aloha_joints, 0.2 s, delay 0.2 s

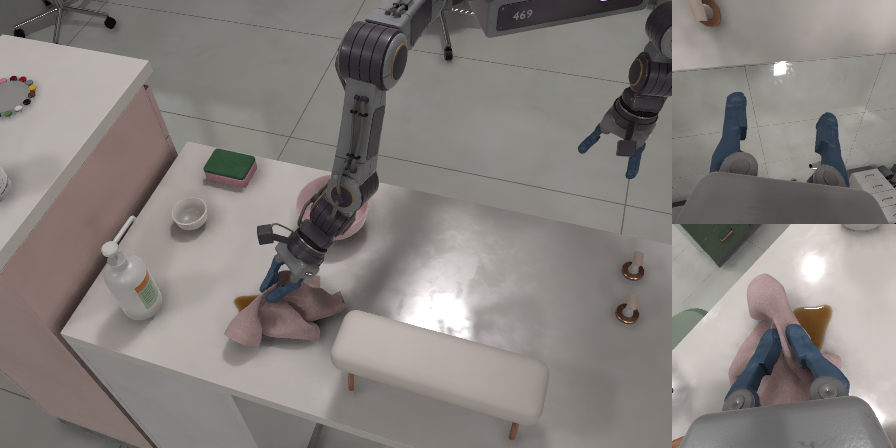R joints 104 37 -8 81 26 24 -150, 379 -604 824, 30 -72 -63, -92 -39 1, 5. L joints 108 11 74 110 62 -10 143, 311 0 924, -1 -18 -98, -74 -66 12, 72. Torso joints 478. Base. Camera 1022 -511 1804, -61 3 -79, 17 98 -9
[1.880, 0.186, 1.288, 1.924, 1.075, -0.183, 2.502, 1.00, 1.824, 0.640, -0.138, 1.410, 0.454, 0.420, -2.617, 0.07, 0.478, 0.000, 0.000, 0.000]

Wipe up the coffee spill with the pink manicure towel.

[1.880, 0.186, 1.287, 1.923, 1.074, -0.184, 2.501, 1.00, 1.673, 0.636, -0.090, 1.273, 0.430, 0.387, -2.586, 0.00, 0.478, 0.000, 0.000, 0.000]
